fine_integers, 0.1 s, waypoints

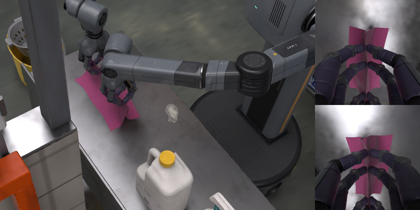R 668 -276 930, 1 1 -100, -100 4 0, 0, tips 22 -6 177, 22 13 176, -22 10 176, -22 -9 176. L 676 -113 931, 0 0 -100, 100 -3 0, 0, tips 22 5 176, 22 -14 176, -22 -10 176, -22 9 176. Camera 1271 787 2453, -37 -43 -82, -82 57 7
66846,-27593,93024,-21670,22626,22,0,2200,-648,17651,2211,1256,17642,-2211,1026,17592,-2211,-900,17615,67555,-11278,93065,-22561,-21789,-2,0,2227,490,17631,2211,-1371,17557,-2211,-1011,17640,-2211,890,17603

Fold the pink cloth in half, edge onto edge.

67709,-27642,96345,-21534,22836,-59,0,2207,2075,16084,2211,-2590,15383,-2211,-2616,15443,-2211,2766,15355,68390,-11256,96429,-22762,-21534,-89,20,2221,-2134,16058,2211,2264,15487,-2211,2671,15378,-2211,-2675,15357
